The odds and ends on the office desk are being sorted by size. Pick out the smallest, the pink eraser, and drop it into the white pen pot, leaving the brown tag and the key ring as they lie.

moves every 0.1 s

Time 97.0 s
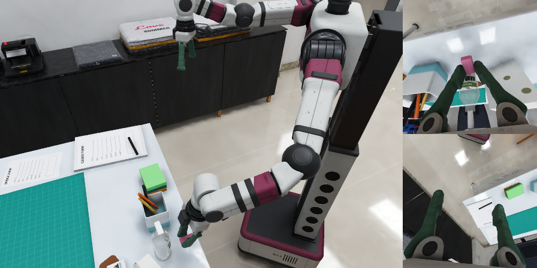C541 R489626496501600499467500406100e543588519 L490697354469594488543503410019e562622363

L497493506501501500500
L493484515503502500500
R500500501 L488476523504503500500
L483471528505503499500
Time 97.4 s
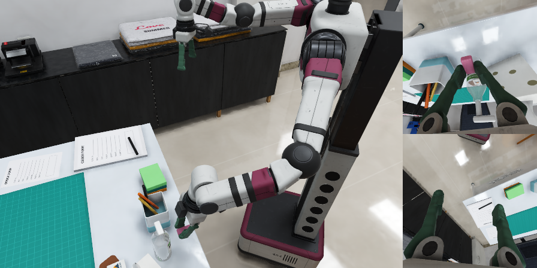C541 R489626496500600499467500406100e543588519 L487691360468594492541506409019e561619362

L476470529506503500500
L468474527505503502500
L463482523503502503500
L461491519502501503500
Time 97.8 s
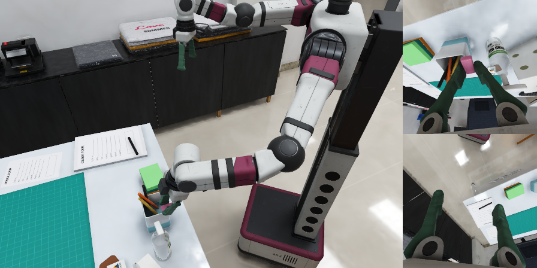C541 R489626496500600499467500406100e543588519 L474680371466594500537513408019e551618366

L467502513501500503500
L477513507
L488518503
L495516501
